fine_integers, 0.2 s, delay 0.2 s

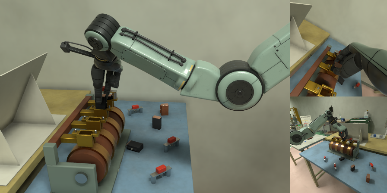R 738 -211 1014, 17 -2 -98, -4 -100 2, 15, tips 20 38 149, 31 72 150, 8 73 150, -14 52 67. Base. Camera 528 546 1332, 8 -92 -38, -100 -8 -1
73788,-21128,101419,31102,-584,2692,1484,1984,3849,14902,3147,7185,15048,832,7301,14960,-1357,5220,6720,0,0,0

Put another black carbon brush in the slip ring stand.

73823,-21167,100439,31109,-571,2693,30,2145,5536,14409,2959,6185,14733,784,6650,14701,-1355,5229,6722,-2,0,0
